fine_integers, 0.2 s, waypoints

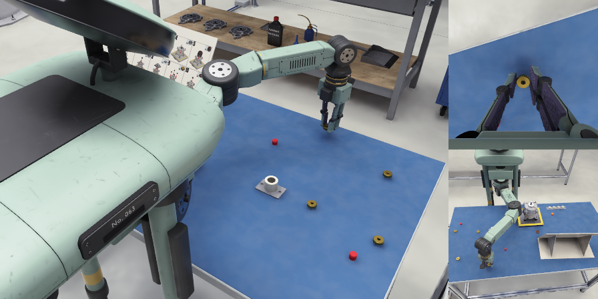R 871 -111 50, 1 0 -100, -27 -96 0, 24. Base. Camera -223 -487 796, 65 46 -61, 58 -82 0
87082,-11066,4976,31119,-4249,144,2391,0,0,0

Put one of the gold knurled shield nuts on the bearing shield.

84301,-8870,9176,31131,-4095,115,1186,-3,5,2
